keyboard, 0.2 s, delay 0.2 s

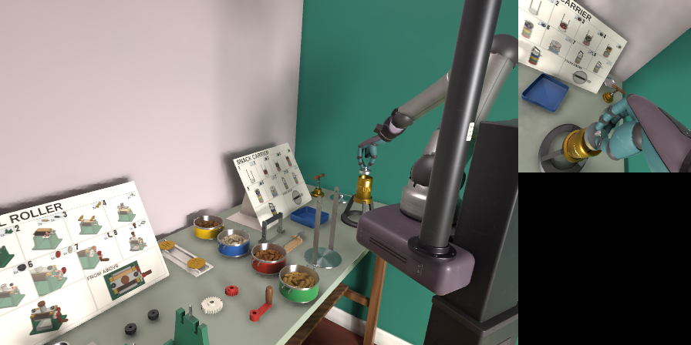R 433 341 1220, 0 100 -1, -61 0 79, 7, tips 14 34 124, 23 56 125, 6 58 126, -11 43 56, -22 42 51. Base. Camera 582, 1 30 96, 100 -2 0

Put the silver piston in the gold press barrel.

> x7
